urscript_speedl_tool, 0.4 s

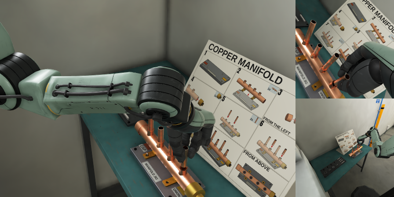R 84 508 561, 1 100 0, 61 0 79, 5, tips 19 43 149, 30 68 149, 8 67 150, -13 52 67. Base. Camera 641, 0 54 84, 100 0 0

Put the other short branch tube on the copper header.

speedl(in_tool([0.003, -0.003, 0.024, -0.05, -0.02, 0.00]), a=5)
rq_move(255)
set_thumb([0.000, 0.000, 0.000])
set_index([0.000, 0.000, 0.000])
set_middle([0.000, 0.000, 0.000])
set_ring([0.000, 0.000, 0.000])
set_base([0.000, 0.000, 0.000])
